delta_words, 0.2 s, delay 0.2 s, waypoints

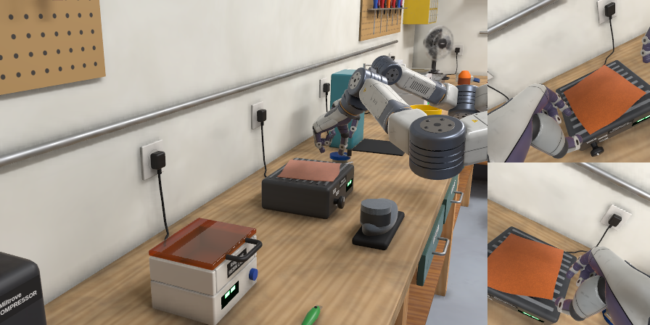R 290 364 1542, -13 96 -24, -89 -1 46, 21, tips 15 21 125, 15 72 125, 6 43 74, -10 40 66, -22 39 60. L 228 364 1351, 13 96 24, 89 0 -45, 21, tips 15 -21 125, 15 -72 125, 6 -43 74, -10 -40 66, -22 -39 59. Base. Camera 555, 0 28 96, 100 1 0

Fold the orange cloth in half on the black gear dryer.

R left 14 down 40 near 12 tipaway 0 close 1t499500499i500501500m500501500r500500500l500500500 L left 2 down 40 away 22 close 1t499500499i500499500m500499500r500500500l500500501 B500500500
